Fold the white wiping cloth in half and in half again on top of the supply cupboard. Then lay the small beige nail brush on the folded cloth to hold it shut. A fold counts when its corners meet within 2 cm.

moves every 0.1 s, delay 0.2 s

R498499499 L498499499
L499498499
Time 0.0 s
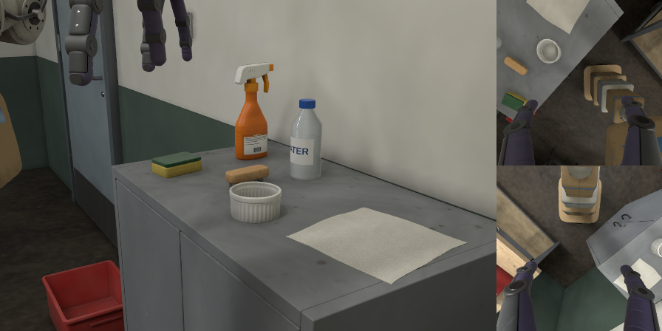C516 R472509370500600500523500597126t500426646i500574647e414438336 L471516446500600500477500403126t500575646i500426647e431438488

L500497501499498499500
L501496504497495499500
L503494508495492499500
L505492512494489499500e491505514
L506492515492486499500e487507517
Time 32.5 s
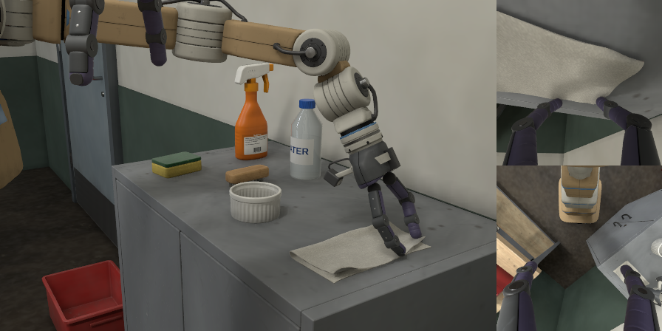C516 R473509370500600500523500597126t500426646i500574647e414438336 L559582434541587471557500582052t500535646i500466647e480508471

hold
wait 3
L497498499
hold
hold
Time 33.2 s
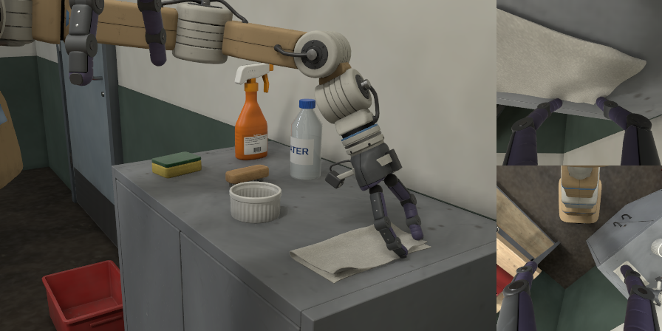C516 R473509370500600500523500597126t500426646i500574647e414438336 L559582434541587471558500582052t500535646i500466647e480508471

hold
L497486499
L494473499501502501500
L486472499504507503500
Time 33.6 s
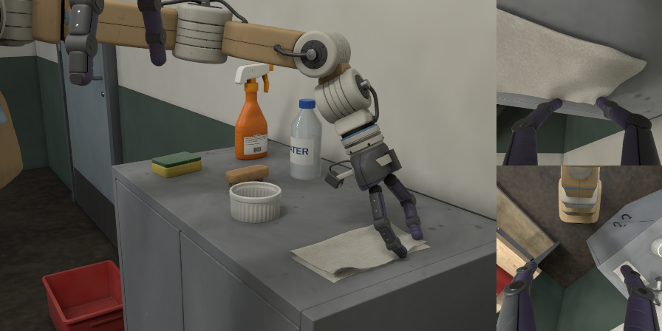C516 R473509370500600500523500597126t500426646i500574647e414438336 L559580433541587471558500582052t500535646i500466647e479507472

L477476498507512505500
L473482498507515507500
L472486498507516508500
L474489498506515507500
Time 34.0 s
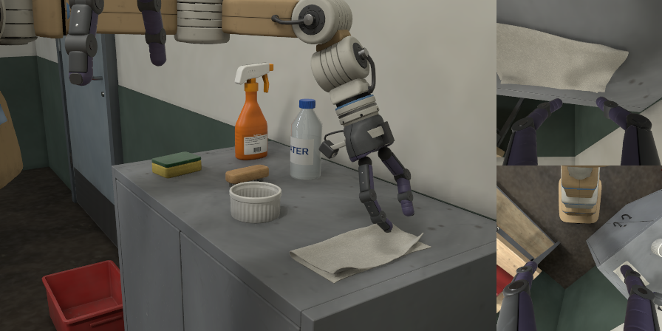C516 R472509370500600500523500597126t500426646i500574647e414438336 L551570433531591473570498572052t500535646i500466647e480499473

L476490498505513506500
L484494498503508504500
L493497499
hold
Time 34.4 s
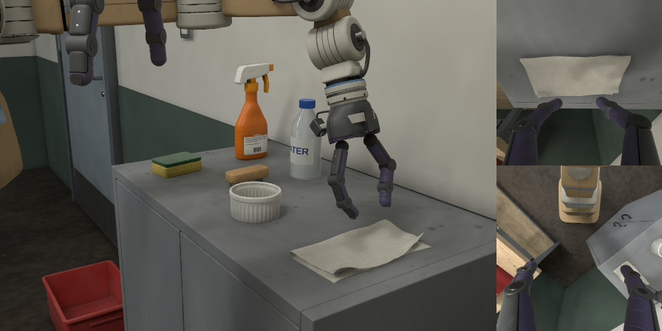C516 R472509370500600500523500597126t500426646i500574647e414438336 L542567433519595475581499558052t500535646i500466647e480495472

hold
L497511498500501500500
L495524498500502500500
L495528499500502500500
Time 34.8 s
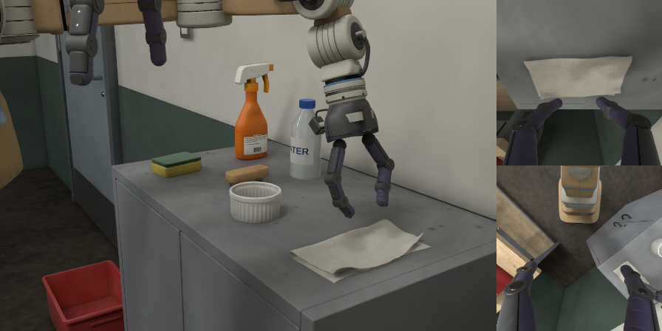C516 R472509370500600500523500597126t500426646i500574647e414438336 L542569433518595475582500557052t500535646i500466647e480496471

L496525500
L497519500500501500500
L497513500
L498506499
